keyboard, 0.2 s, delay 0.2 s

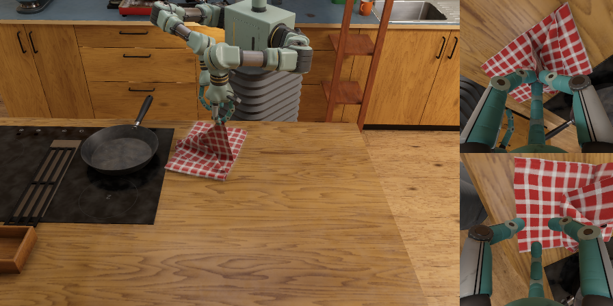R -52 872 1413, 18 93 -33, -72 -10 -69, 39, tips 0 -28 147, 24 14 147, -24 14 146. L -30 803 1212, 1 100 1, -34 1 -94, 2, tips 0 12 145, 8 -3 145, -6 -2 146. Camera 980, 0 62 79, 100 -1 0

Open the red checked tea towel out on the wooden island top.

R> d32 f7 s12 k1 q5 j2 L> a5 r6 s15 e3 z37
